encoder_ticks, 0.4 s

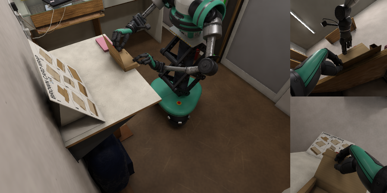R joints 57 11 -51 102 -7 -53 61, 613 107 1073, 63 44 -64, 68 7 73, 6, tips 15 36 125, 24 57 125, 6 57 125, -10 40 66, -22 39 59. L joints 45 44 -84 103 -92 -86 127, 519 121 950, 100 -6 8, 7 -7 -99, 0, tips 16 -43 124, 24 -52 126, 7 -54 124, -10 -43 56, -22 -42 50. Torso joints 229. Base. Camera 934 932 1694, -33 -55 -77, -86 52 -1
2694,2178,1469,3214,1972,1449,2747,6,15,36,125,24,57,125,6,57,125,-10,40,66,-22,39,59,2561,2554,1091,3225,996,1066,3490,0,16,-43,124,24,-52,126,7,-54,124,-10,-43,56,-22,-42,50,229,0,0,2048

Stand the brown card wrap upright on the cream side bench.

2789,2160,1465,3072,2131,1474,2682,6,15,36,125,24,58,125,6,58,125,-10,41,66,-21,39,59,2560,2554,1090,3223,997,1066,3492,0,21,-72,109,19,-35,117,5,-41,118,-10,-43,56,-21,-41,51,230,0,0,2048
